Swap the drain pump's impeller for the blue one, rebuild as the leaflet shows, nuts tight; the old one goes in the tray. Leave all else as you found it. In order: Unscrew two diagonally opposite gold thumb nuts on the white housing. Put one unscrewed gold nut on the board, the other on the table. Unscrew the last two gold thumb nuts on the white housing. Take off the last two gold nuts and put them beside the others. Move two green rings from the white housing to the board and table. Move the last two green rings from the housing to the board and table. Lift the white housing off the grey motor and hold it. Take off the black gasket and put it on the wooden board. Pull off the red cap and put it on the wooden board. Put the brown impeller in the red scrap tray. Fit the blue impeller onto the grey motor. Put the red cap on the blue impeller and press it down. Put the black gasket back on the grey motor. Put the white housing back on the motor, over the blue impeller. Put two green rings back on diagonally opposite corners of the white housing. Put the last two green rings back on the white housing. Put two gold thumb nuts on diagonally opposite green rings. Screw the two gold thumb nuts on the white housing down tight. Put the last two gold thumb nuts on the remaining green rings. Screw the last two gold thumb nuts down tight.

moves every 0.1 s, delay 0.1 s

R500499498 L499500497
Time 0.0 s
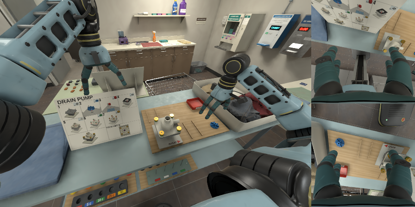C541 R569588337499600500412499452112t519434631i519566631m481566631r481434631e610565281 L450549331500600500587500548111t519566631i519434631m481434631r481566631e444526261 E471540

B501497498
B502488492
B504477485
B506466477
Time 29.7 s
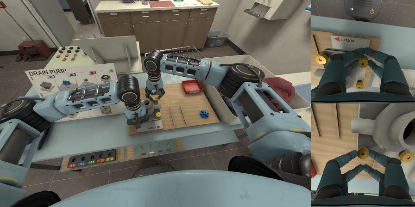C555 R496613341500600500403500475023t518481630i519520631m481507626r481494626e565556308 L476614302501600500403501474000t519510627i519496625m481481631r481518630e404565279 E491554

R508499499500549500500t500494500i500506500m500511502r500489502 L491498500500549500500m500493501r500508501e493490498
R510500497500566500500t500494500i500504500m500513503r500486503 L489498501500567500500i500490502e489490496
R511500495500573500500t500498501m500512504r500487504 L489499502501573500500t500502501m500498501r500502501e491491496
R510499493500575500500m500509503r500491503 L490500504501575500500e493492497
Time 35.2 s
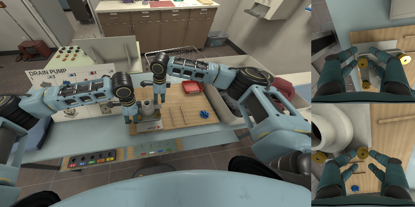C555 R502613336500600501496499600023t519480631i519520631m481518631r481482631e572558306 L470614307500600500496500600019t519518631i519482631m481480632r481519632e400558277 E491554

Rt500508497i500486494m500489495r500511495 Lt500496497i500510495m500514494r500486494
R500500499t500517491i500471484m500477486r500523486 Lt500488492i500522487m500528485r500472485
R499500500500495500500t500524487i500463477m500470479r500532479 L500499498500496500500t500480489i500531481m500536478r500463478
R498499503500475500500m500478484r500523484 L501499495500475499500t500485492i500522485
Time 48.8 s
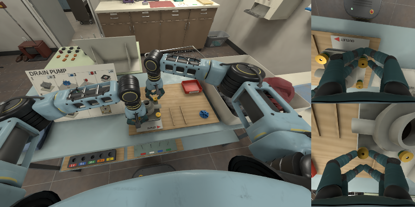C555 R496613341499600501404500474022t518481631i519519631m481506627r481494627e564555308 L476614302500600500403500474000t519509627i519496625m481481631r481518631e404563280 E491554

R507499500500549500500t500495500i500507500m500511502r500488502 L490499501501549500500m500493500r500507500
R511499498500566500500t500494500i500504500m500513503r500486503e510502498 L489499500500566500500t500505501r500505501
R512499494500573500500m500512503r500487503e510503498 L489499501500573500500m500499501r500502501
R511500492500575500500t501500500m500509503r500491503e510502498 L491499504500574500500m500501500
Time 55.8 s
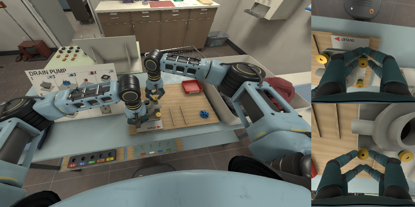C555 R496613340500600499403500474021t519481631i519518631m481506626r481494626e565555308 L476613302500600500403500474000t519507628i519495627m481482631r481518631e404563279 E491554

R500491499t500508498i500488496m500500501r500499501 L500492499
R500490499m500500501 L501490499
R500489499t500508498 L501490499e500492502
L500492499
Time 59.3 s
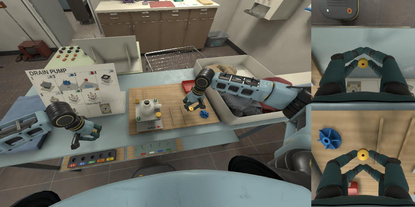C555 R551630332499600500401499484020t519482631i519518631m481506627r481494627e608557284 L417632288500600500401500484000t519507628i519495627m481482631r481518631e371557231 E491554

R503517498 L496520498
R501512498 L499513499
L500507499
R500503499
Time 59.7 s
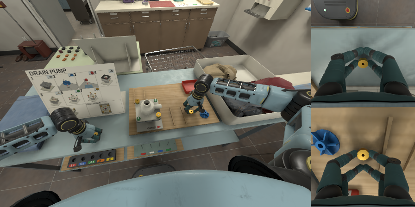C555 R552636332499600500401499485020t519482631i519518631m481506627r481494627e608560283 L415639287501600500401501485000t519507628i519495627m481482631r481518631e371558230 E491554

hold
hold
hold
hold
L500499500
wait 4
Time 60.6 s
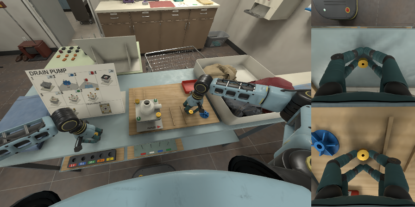C555 R552636332499600500401499485020t519482631i519518631m481506627r481494627e607560284 L415639288500600500401500485000t519507628i519495627m481482631r481518631e371559231 E491554

Rt500510497i500484494m500494497r500505497 Lr500480492
Rt500504499i500494498m500498499r500502499 Lt500500499i500502498m500515494r500485494
Rt500499500i500501500m500501500r500499500 Lt500510502i500490502m500503498r500497498
Rt500497500i500503500m500503500r500497500 Lt500517503i500480504m500494500r500506500
Rt500495500i500505500m500505500r500495500 Lt500517503i500480504m500492500r500508500
Rt500492500i500508500m500514502r500486502 Lm500492500r500508500
Rt500495500i500506500m500515503r500485503 Lt500504500m500496500r500504500
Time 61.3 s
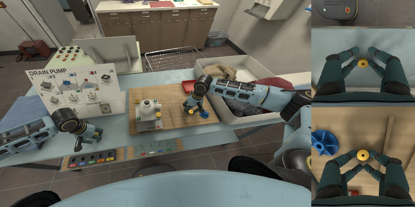C555 R552636332499600500401499485027t519478631i519521631m481509627r481491627e607560284 L415639288500600500401500485025t519522631i519481630m481477631r481522631e371559231 E491554

Rt500497500i500502500m500513503r500487503 Lm500499500
hold
Rt500501500m500504501r500496501
R500499499 L500499499
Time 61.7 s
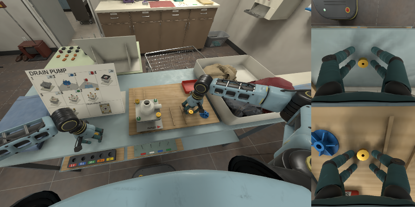C555 R552636332499600500401499485037t519473631i519526631m481523630r481477630e607560284 L415639288500600500401500485035t519526631i519474631m481473631r481527631e371559230 E491554

R501494499m500502500r500498500 L500492499
R501487499 L500483499
R499477498500501500500e502489500 L503471502
R495469497 L508462507500501500500
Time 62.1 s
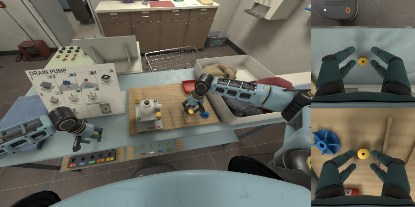C555 R552634332499600500401499485036t519474631i519526631m481526631r481474631e608559283 L415636287500600500401500485035t519526631i519474631m481474631r481527631e371558230 E491554

R487461493500501500500 L520455517500502500500
R478457488500502500500 L532452526e507500538
R467458481 L542455535500503500500e514504554
R457461477499503500500 L548461541e522503565
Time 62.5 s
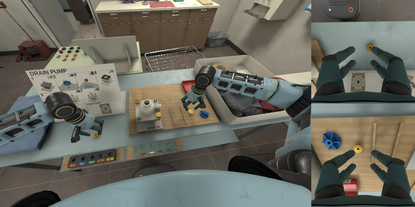C555 R547621329499600501401499487035t519474631i519526631m481526631r481474631e608556284 L423621294500600500401501486035t519526631i519474631m481474631r481527631e372557235 E491554

R450466473499503500500 L553469545500503500500
R446470472 L556474547500503500500
R444475471500503500500 L557478548500503500500
R442479471 L556481548501503500500
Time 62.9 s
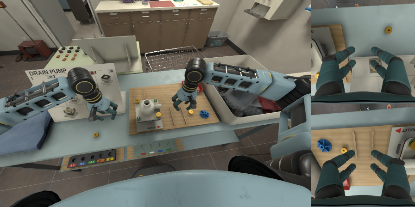C555 R530609321500600501401500490035t519474631i519526631m481526631r481474631e602553290 L440610310500600499401500490035t519526631i519474631m481474631r481527631e381558257 E491554

R443485470500503501500e458496529 L557484549501503500500
R444489470499503501500 L557487548502503500500
R451494473499503501500 L553492545502503500500
R459500477499503501500 L546499539
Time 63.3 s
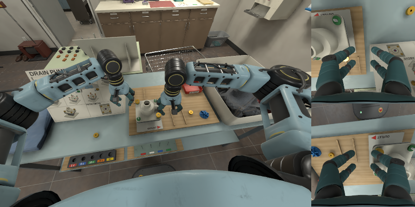C555 R511605311500600501400500493035t519474631i519526631m481526631r481474631e588553300 L460605327499600499400499493035t519526631i519474631m481474631r481527631e399557277 E491554

R472506485 L533506528502502499500
R483511490 L521512517
R493509495 L510511507
R497505497
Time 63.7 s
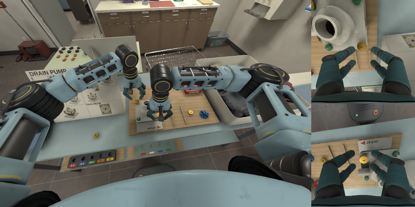C555 R502607306500600500400500496035t519474631i519526631m481526631r481474631e578554304 L471607336500600499400500495035t519526631i519474631m481474631r481527631e414557285 E491554

hold
hold
hold
hold
hold
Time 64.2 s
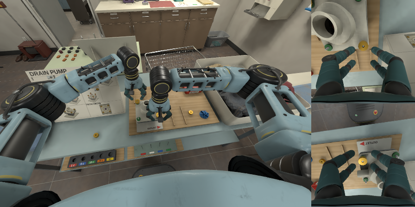C555 R501608306499600500400499496035t519474631i519526631m481526631r481474631e578555305 L471608337500600500400500496035t519526631i519474631m481474631r481527631e415558285 E491554

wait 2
R501506499 L499505499
R501512499501501500500 L500510499
R501515498 L500514498
R500514498 L501513498
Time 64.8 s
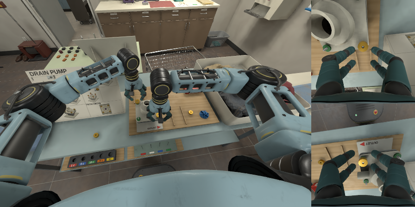C555 R502610306499600500400499496035t519474631i519526631m481526631r481474631e578556304 L471610337500600500400500496035t519526631i519474631m481474631r481527631e415559285 E491554

R500511498 L500511498500501500500
R500508499 L500508499
R500505499
hold
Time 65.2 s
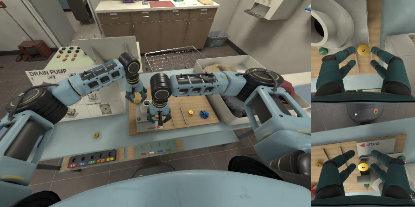C555 R502614305499600501400499496035t519474631i519526631m481526631r481474631e578558304 L471614336500600500400500497035t519526631i519474631m481474631r481527631e415561285 E491554

hold
hold
R500499499t500505500i500495500m500495500r500505500 L499500499500499500500t500494500i500506500m500506500r500494500
R499498499500499499500t500511500i500489500m500489500r500511500 Lt500488500i500512500m500512500r500488500
Rt500511500i500489500m500489500r500511500 Lt500488500i500512500m500512500r500488500
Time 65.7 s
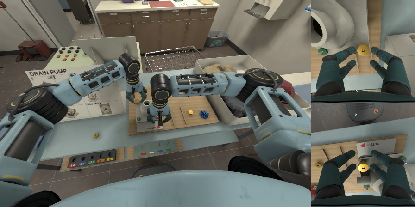C555 R502614305499600501400499496031t519477631i519524631m481524631r481476631e578558304 L471615337500600500400500496030t519523631i519476631m481476631r481524631e415561285 E491554

Rt500510500i500489500m500489500r500511500 Lt500495500
Rt500502498i500494497m500493497r500507497 Lt500492496i500514494m500511495r500489495
R501500500500496500500t500509495i500484492m500480491r500521491 L499500499500496500500t500482491i500529485m500522488r500478488
R504500501500475500500t500516490i500474483m500468481r500533481 L496500498500475500500t500475486i500538476m500529480r500470480e498499500
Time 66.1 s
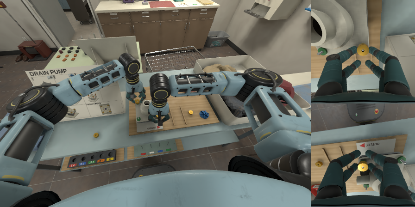C555 R502614305500600501400500495009t519487630i519512630m481519631r481480632e577558304 L471615337500600500400500496021t519518631i519481632m481489629r481511629e415561285 E491554

R508499502500452500500t500517490i500474483m500465478r500536478e508493498 L492499497500451500500m500522485r500478485e494501498
R510499504500434500500t500512493i500482488m500465479e510492497 L490499495500434500500t500474487i500539476m500522485r500477485e492503497
R511498506500427500500r500535479e510492497 L491499493500427500500m500522486e491506495
R509498508500425500500e507494498 L492499490500425500500e491505495
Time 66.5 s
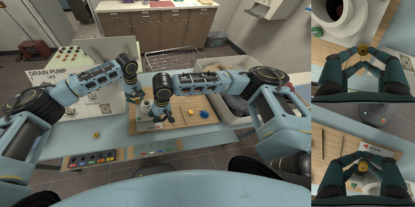C555 R504614307500600500417500444000t519493626i519503625m481518631r481482631e579556304 L469614336500600500418500443019t518517630i519482631m481495626r481505626e413561284 E491554

R506499510500424500500e504494499 L494499489500425500500e492507495
R504499510500425499500 L496499488500425500500e493507495
R501499510500429500500 L498499488500429500500
R500499506501450500500 L499499491500450500500
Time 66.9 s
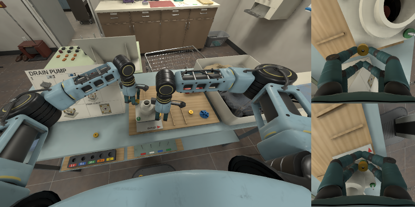C555 R506614310500600499493499400000t519493626i519503625m481518631r481482631e582554303 L467614332500600501493501400019t518517630i519482631m481495626r481505626e409563282 E491554

R500499503501474500500 L500499495499473500500
R500499500501491500500
L499499499
L499499499500500500500
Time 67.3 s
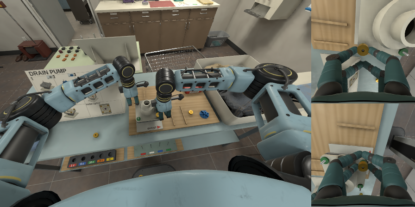C555 R506614312500600500526500403000t519493626i519503625m481518631r481482631e581553303 L467614331500600500526500404019t518517630i519482631m481495626r481505626e409565281 E491554

hold
Rt500511494m500466480 Lt500479491i500533483m500518489r500482489
R500499498500501500500t500506497i500490494m500473486r500528486 L498499500500501500500t500492497i500513495m500507496r500493496
R499499498t500493502i500506502m500490495r500510495 Lt500501500i500499500m500499500r500501500
Rt500484505i500520506m500505500r500496500 L498499500501501500500t500503500i500497500m500497500r500503500
R499499498500503500500t500484504i500521506m500508500r500493500 L498499500501504500500t500504500i500495500m500496500r500504500
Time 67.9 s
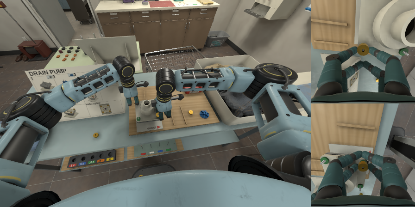C555 R506614312500600500525500403000t519491627i519504625m481518630r481481631e581553303 L467614331500600500526500403021t519519630i519481631m481494626r481506626e409565281 E491554

R499499495500523500500m500508501 L499499502500523500500t500506500i500494500m500488503r500512503
R499499491500546500500 L500500506500547500500t500506500m500486504r500514504
R499499489500565501500m500502501 L502500509500565500500t500502501i500498500m500487504r500513504
R498500488500572501500r500500501e498504500 L503499510500572500500
